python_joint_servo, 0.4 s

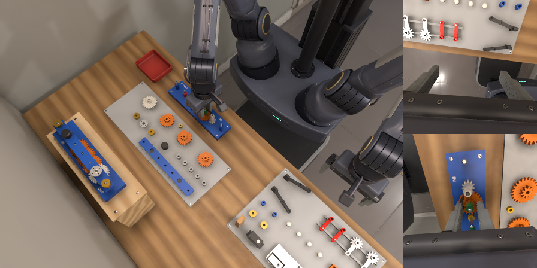R joints -19 21 7 109 -24 61 -48, 390 -99 48, 0 0 -100, 100 -4 0, 25. L joints 11 -4 1 98 -20 83 -8, 342 355 170, 0 0 -100, 0 -100 0, 110. Torso joints 381. Base. Camera 723 279 990, -26 -32 -91, -71 70 -4
right.servo_j([-0.335, 0.371, 0.117, 1.899, -0.411, 1.065, -0.844])
right.gripper.move(0.025)
left.servo_j([0.191, -0.078, 0.023, 1.713, -0.345, 1.454, -0.136])
left.gripper.move(0.110)
torso.move(0.381)
base.move(0.000, 0.000, 0.000)

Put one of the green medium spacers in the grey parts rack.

right.servo_j([-0.336, 0.371, 0.117, 1.899, -0.411, 1.066, -0.841])
right.gripper.move(0.010)
